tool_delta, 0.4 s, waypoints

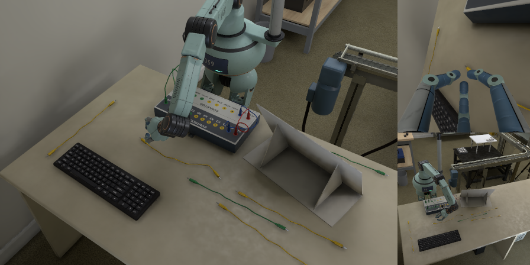R -198 1059 1045, -47 68 56, 45 73 -51, 17, tips 0 -16 147, 14 8 147, -14 9 147. Base. Camera 1147, 0 71 70, 100 0 0

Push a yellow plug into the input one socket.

R488530519490505506501i500500500m499500500 B500500500
